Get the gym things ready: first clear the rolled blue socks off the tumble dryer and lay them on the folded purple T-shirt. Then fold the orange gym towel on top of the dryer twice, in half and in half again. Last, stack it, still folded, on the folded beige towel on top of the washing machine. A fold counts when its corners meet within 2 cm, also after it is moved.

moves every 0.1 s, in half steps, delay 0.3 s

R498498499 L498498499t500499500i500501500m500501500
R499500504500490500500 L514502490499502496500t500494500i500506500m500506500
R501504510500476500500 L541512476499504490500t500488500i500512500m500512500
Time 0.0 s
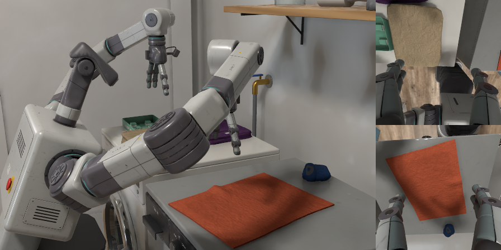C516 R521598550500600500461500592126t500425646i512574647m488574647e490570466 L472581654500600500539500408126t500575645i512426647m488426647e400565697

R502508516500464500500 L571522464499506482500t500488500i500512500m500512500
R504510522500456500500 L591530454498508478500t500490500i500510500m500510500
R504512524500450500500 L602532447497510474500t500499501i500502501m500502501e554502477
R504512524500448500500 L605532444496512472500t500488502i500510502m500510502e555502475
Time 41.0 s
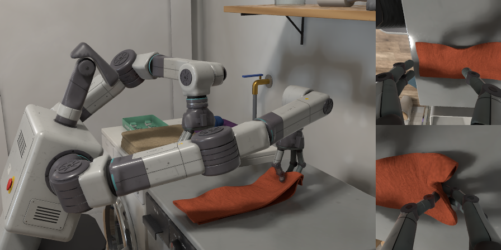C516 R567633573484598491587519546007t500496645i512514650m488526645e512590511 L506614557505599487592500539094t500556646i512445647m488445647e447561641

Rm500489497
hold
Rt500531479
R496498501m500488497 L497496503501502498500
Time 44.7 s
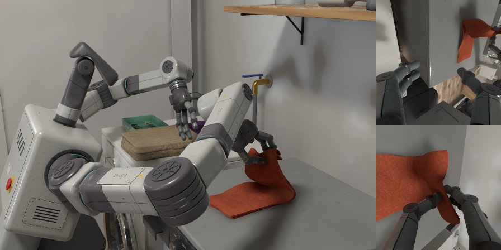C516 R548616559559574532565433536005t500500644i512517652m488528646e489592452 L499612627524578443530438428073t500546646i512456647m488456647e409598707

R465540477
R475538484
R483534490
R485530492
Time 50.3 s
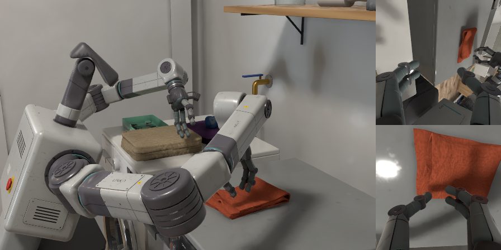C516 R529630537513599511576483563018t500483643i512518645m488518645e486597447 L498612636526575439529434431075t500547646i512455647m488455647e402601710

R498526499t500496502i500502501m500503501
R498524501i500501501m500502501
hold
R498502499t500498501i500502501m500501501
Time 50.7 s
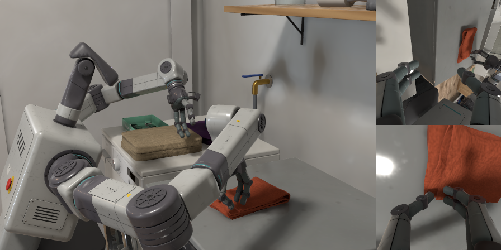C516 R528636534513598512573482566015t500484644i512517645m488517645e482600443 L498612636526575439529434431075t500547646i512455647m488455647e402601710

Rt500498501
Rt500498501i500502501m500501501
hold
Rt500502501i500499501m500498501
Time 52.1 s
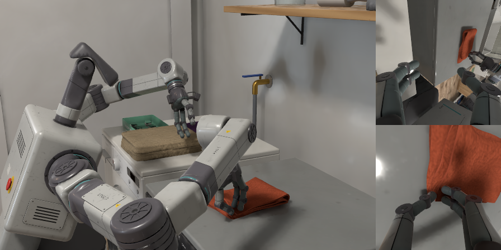C516 R526639532524595521570469564002t500492644i512512646m488510646e474605437 L498612636526575439529434431075t500547646i512455647m488455647e402601710

R498482501t500489505i500505504m500507503
R497468503i500506504m500508504
R495472504m500507503
Ri500502501m500502501
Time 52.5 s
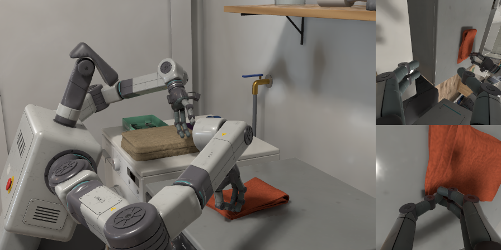C516 R526638532525594522570467563000t500499641i512506644m488505644e473606436 L498612636526575439529434431075t500547646i512455647m488455647e402601710

R498496501
Ri500499499m500499499
R497494503500504500500t500496500i500503499m500502499
R491484513499514502500t500490500i500508499m500508499
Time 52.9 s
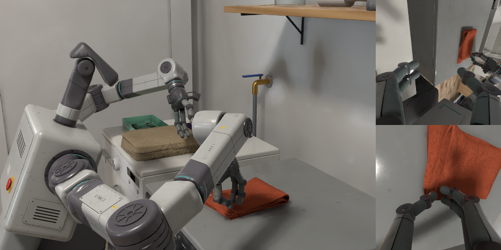C516 R526634533525594522570467563005t500489645i512511647m488512647e474605437 L498612636526575439529434431075t500547646i512455647m488455647e402601710

R485474527497524505500t500487500i500512500m500512500
R479476543498534507500
R473482553498542507500
R471494554496544507500i500503500
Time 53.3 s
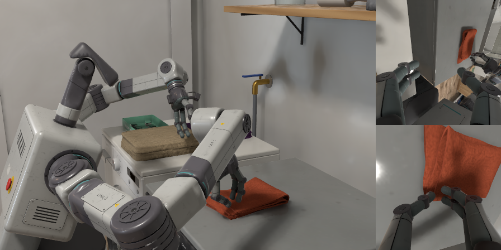C516 R525632535525595520574468559015t500483645i512515646m488515646e476604438 L498612636526575439529434431075t500547646i512455647m488455647e402601710

R475504546497538505500
R482512534499526502500
R488516518498514501500
R492522508500506500500e506496509
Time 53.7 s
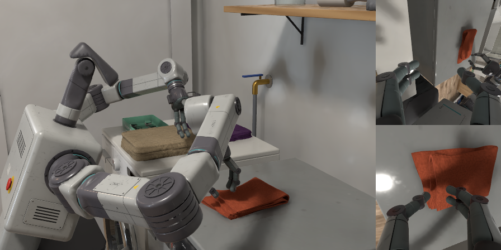C516 R520630545524596510590474534030t500475645i512523647m488523647e487596448 L498612636526575439529434431075t500547646i512455647m488455647e402601710

R495526504
R498526499
R499522498
R500510500500500500500
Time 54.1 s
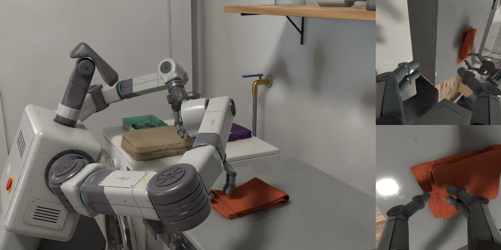C516 R518636549525597507593474526031t500475645i512524647m488523647e491594453 L498612636526575439529434431075t500547646i512455647m488455647e402601710

R498502501
Rm500501500
hold
hold
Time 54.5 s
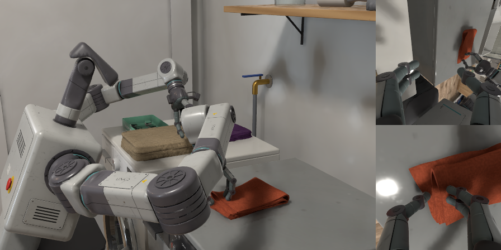C516 R518639549525597507593474525030t500476645i512523647m488523646e491595453 L497612636526575439529434431075t500547646i512455647m488455647e402601710

R496500499t500503500i500496500m500497500
R496500499501500498500t500508500i500491500m500491500
R493500498501500496500t500511500i500488500m500489500
R491500498501500496500t500505499i500495499m500495499
R491500498502500493500t500517493i500485494m500486495
R491500496502500491500t500526486i500477490m500477490
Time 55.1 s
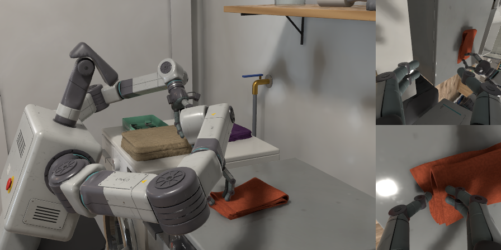C516 R517639549526596507593473525022t500481645i512520647m488520647e491595452 L498613636526575439529434431075t500547646i512455647m488455647e402601710

R491500496504500491500t500526486i500476490m500477490
R491500496504500491500t500518490m500484493
R489500497503500487500t500515492
R489500499505500486500t500509496i500490496m500491497
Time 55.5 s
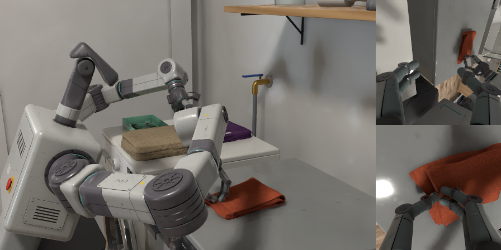C516 R516639549532594509591467525000t500496640i512509644m488505642e489596450 L498612636526575439529434431075t500547646i512455647m488455647e402601710

R493498498504500491500t500487508i500509505m500509506
Rt500487507i500510505m500511506
Ri500511504m500511505
Rt500490504i500509503m500510503
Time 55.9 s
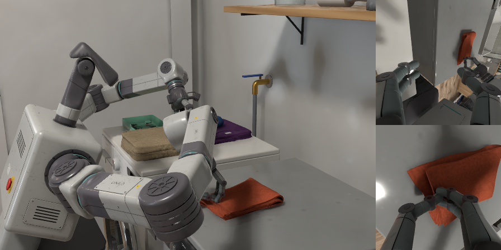C516 R515639548540591511588459523000t500499640i512505644m488504643e487597448 L497612636526575439529434431075t500547646i512455647m488455647e402601710

Rt500489504m500507502
R498498499500500500500t500488505
R498498499t500487505
Rt500487505i500501501m500501501
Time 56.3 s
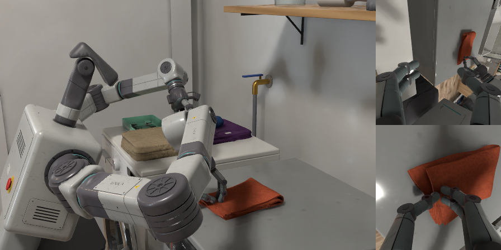C516 R515639548540591511588458523003t500494643i512514647m488514648e487597448 L498612636526575439529434431075t500547646i512455647m488455647e402601710

Rt500487504i500498499m500499500
Rt500487504i500496498
R498498499t500483504i500499498m500502499
R496482501t500476503i500506499m500508499
R493470504499498502500t500473502i500509500m500509499
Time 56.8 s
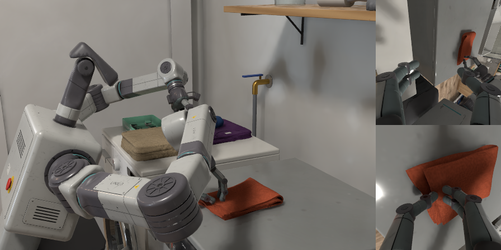C516 R515638548541591512588458523008t500490644i512516648m488516648e487597448 L498612636526575439529434431075t500547646i512455647m488455647e402601710

R486468516496496507500t500477500m500506499
R481474528495494514500
R482482532495492514500t500495500
R484488525497494511500t500507500
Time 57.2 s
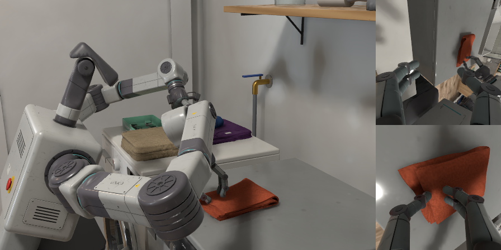C516 R514634549539591511588459524034t500469647i512520647m488522647e489594451 L498613636526575439529434431075t500547646i512455647m488455647e402601710

R489492513498496507500t500514500
Rt500514499
hold
R498496499
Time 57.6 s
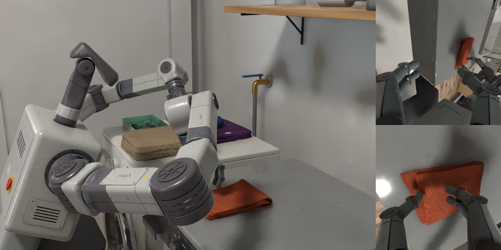C516 R511631555531595510590468529043t500462646i512522647m488523647e493592456 L498612636526575439529434431075t500547646i512455647m488455647e402601710

R494498502500504500500t500501500i500502500m500501500
R479502508500510500500
R468506511500516500500t500499500
R464508512501520502500
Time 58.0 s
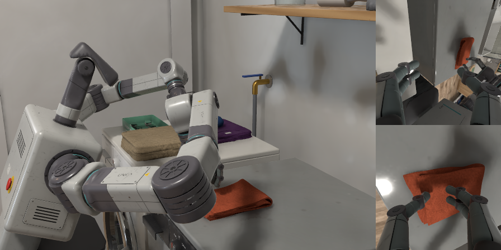C516 R510631555530595510590469530030t500476646i512522647m488523647e494591457 L498612636526575439529434431075t500547646i512455647m488455647e402601710

R468512511501518502500e513486523
R479518508500510500500
R488520503
R496520499
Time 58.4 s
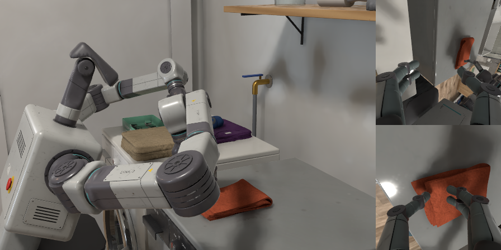C516 R505633557530595507593469520032t500475646i512524647m488524647e496589461 L498612636526575439529434431075t500547646i512455647m488455647e402601710

R498518499
hold
hold
hold
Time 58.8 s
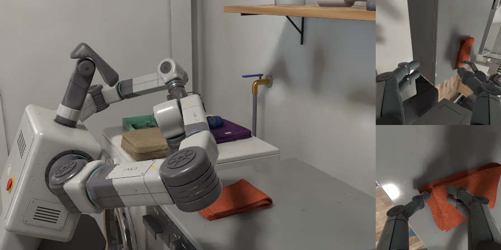C516 R502638558530595505594469516032t500475646i512524647m488524647e497589463 L498612636526575439529434431075t500547646i512455647m488455647e402601710

R498502499501500498500t500500501i500498500m500499500
R496502499501500496500t500504500i500495500m500495500
R493502498500498492500t500504500
R493502498502500491500t500504500i500495500m500495500
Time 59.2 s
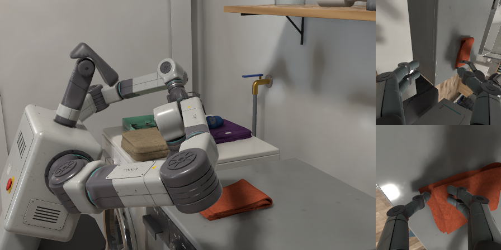C516 R502638558530595505594469516031t500476645i512524647m488524647e497589463 L498612636526575439529434431075t500547646i512455647m488455647e402601710

R493500498502500491500t500505499i500495499m500495499
R493500498501500489500t500515494i500487495m500487495
R493500498502500491500t500522490i500481492m500481492
R496496499t500515494i500487495m500486495
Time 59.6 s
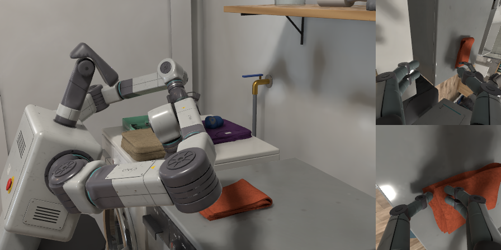C516 R501639558535594506592465515020t500482645i512519647m488520647e497589462 L497612636526575439529434431075t500547646i512455647m488455647e402601710

R498478499t500505499i500495499m500493499
R498464499t500501501i500498500m500496500
R498458499t500499502i500499501m500498500
R498462499t500498502i500500501m500499500
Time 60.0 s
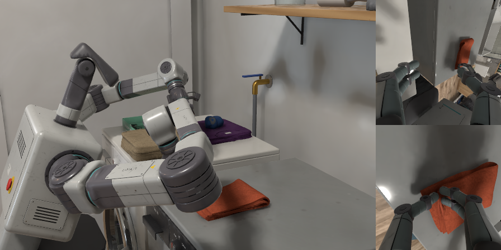C516 R500638558539592507590460515002t500492641i512510644m488513644e497589462 L498612636526575439529434431075t500547646i512455647m488455647e402601710

R498476499t500498501
R498490501t500498501m500500501
R500496500t500493502i500506502m500505502
Rt500492502i500507501m500506501
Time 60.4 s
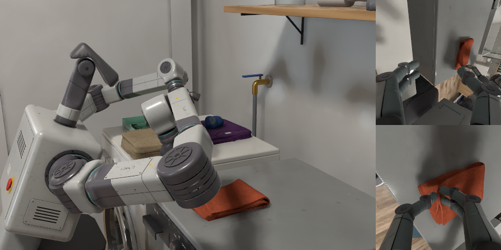C516 R500631558539592507590460515003t500490643i512510645m488511645e496586463 L497612636526575439529434431075t500547646i512455647m488455647e402601710

hold
Rm500503500
hold
R504496499499498502500t500496500i500504500m500504500
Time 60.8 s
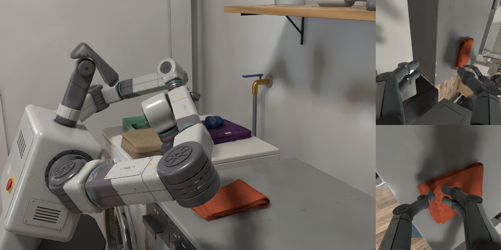C516 R500630558539592507590460515016t500483645i512516646m488516646e496586463 L498612636526575439529434431075t500547646i512455647m488455647e402601710

R521490494496494509500t500491500i500509500m500509500
R537486492494490516500t500486500i500514500m500514500
R547484489493488521500t500485500i500515500m500515500
R549486489491488521500i500511500m500511500
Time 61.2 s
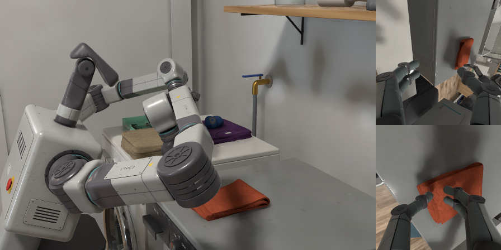C516 R501630558538592507591462517021t500480646i512519646m488519646e496586463 L497612636526575439529434431075t500547646i512455647m488455647e402601710

R551490490492488523500
R547496491494486522500
R549500491496486522500
R547504491495488520500
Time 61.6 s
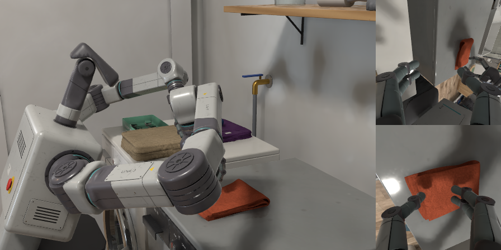C516 R511627556522597504594478527052t500465646i512534646m488534646e496589461 L498612636526575439529434431075t500547646i512455647m488455647e402601710

R539510491495488518500e513504517
R529518494495490514500 L498498499
R518524497
R506528498
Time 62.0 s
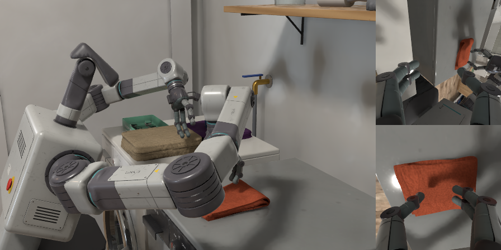C516 R521628554505600501593495536054t500464646i512535646m488535646e499592463 L498612636526575439529434431075t500547646i512455647m488455647e402601710

R499528498
R497526503500504500500
R494514516500518500500
R491502529500530500500
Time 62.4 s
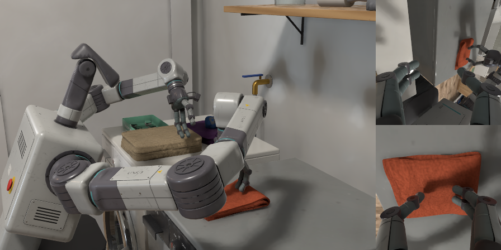C516 R525634554501600500592499540054t500464646i512535646m488535646e500593464 L498613636526575439529434431075t500547646i512455647m488455647e402601710

R490498540500540500500
R490498546502548499500e518482543
R488498549502550499500
R488496549500552500500t500499500
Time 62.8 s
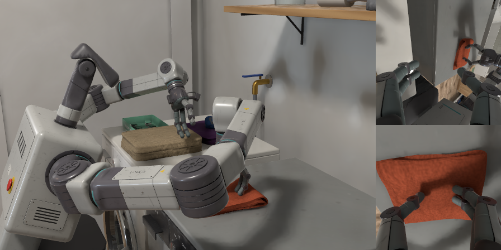C516 R524637559500600500598500520054t500464646i512535646m488535646e502594469 L498613636526575439529434431075t500547646i512455647m488455647e402601710

R488502547500552500500
R490498548500550500500
R488498547500550500500i500501501
R488498547502550499500
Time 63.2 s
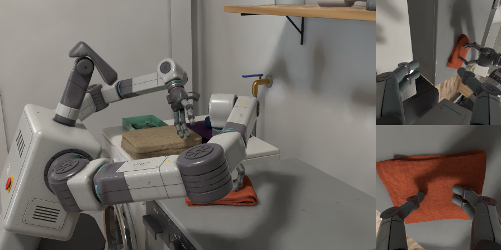C516 R522637568500600499599500486054t500464646i512535646m488535646e505590475 L497613636526575439529434431075t500547646i512455647m488455647e402601710

R488498547502550499500e511488547
R488498547500550500500m500501500e509486547
R488498549500550500500e507486550 L499498498
R490496548502550499500 L499496498
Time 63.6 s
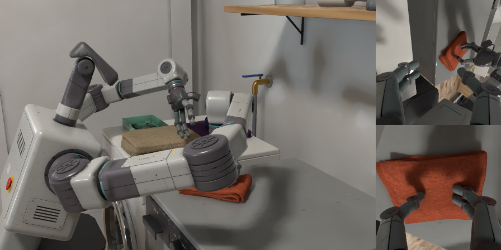C516 R520637579500600500587500451054t500464645i512536647m488535646e508588485 L498613636526575439529434431075t500547646i512455647m488455647e402601710

R489496544502550499500
R489498542500548500500i500500499m500500501
R490500538500542500500
R494492524500530500500t500499500
